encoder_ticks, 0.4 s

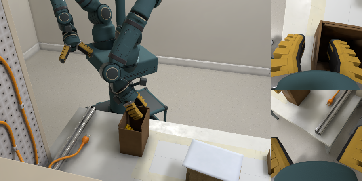R joints -17 41 37 119 52 -1 83, 360 273 233, 7 82 -57, 100 -8 0, 87. L joints 90 19 46 118 104 -65 139, 237 597 118, -41 40 -82, 71 71 -1, 39. Torso joints 105. Camera 650 1311 787, -40 -72 -57, -87 49 -1
1852,2510,2471,3397,2637,2037,2997,87,3068,2259,2576,3387,3234,1304,3635,39,105

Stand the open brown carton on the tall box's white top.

1852,2510,2471,3397,2637,2037,2997,87,3068,2258,2576,3387,3234,1304,3634,0,105
